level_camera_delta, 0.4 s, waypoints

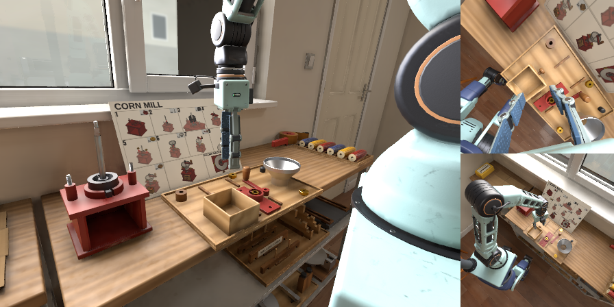R 9 194 551, 4 100 -1, -27 2 96, 62. Base. Camera 358, 2 32 95, 100 -5 0

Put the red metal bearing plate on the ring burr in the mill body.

R550519535501472505500 B500500500
